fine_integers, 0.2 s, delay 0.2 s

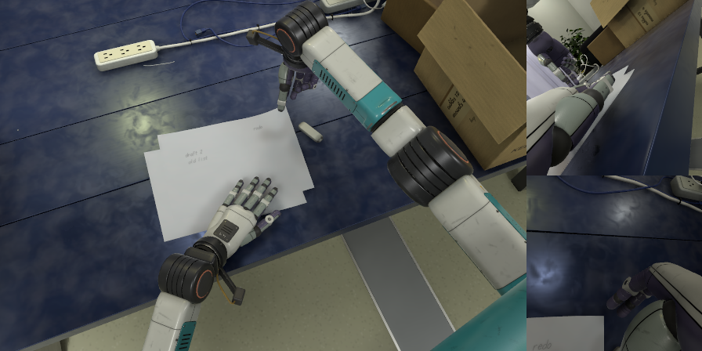R 749 -57 811, -31 29 -91, 66 -62 -42, 50, tips 15 15 122, 24 80 122, 6 81 123, -8 31 78, -18 33 70. L 531 109 715, 25 -34 -91, -55 72 -42, 27, tips 55 -104 74, 27 -141 92, 4 -151 96, -18 -141 93, -40 -121 80. Camera 207 242 1596, 43 -20 -88, -37 -93 4
74933,-5714,81087,-25038,-10899,2428,5044,1508,1490,12203,2362,8014,12245,590,8054,12321,-842,3125,7815,-1845,3257,7026,53061,10942,71456,-9331,27949,-6178,2688,5549,-10374,7412,2654,-14053,9199,448,-15072,9600,-1783,-14131,9316,-4004,-12117,7999

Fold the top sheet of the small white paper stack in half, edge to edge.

74925,-5474,80517,-25005,-10970,2461,5073,1529,1539,12207,2359,8019,12243,600,8079,12315,-896,3130,7785,-1804,3198,7112,52970,11004,71158,-9454,27848,-6186,2682,5549,-10370,7416,2649,-14074,9218,448,-15053,9589,-1750,-14094,9295,-4001,-12115,7983
